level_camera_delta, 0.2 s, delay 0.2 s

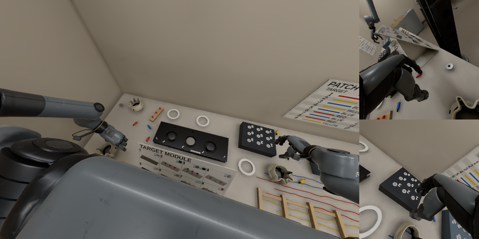R 499 578 196, -1 100 0, 27 0 96, 52, tips 17 12 124, 27 81 124, 6 81 125, -13 40 67. L -323 633 235, 0 100 0, -91 0 41, 32, tips 17 -12 124, 26 -77 125, 6 -44 74, -13 -40 66. Base. Head 17 57. Camera 756, 0 84 54, 100 0 0

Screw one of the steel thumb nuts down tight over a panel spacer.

R500500500500500500499t500500500i500500500m500500500r500500500 L500539426500513500481t500491499i500507499m500500498r500500498
